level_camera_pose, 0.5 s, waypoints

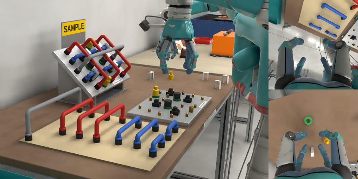R 176 386 1977, 0 100 0, 16 0 -99, 46, tips 0 -30 123, 29 0 123, 0 29 123, -30 0 124. L 118 224 1018, 0 100 1, -71 0 71, 70, tips 0 42 123, 41 0 123, 0 -42 123, -41 0 123. Base. Camera 477, 1 27 96, 100 -3 0
R544597744500600500516500401046t500500500i500500500m500500500r500500500 L529556504500600501429500571070t500500500i500500500m500500500r500500500 B500500500

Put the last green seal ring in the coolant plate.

R546608755500600500515500401046r501500500 Lt500499500i501500500m500499500r499500500
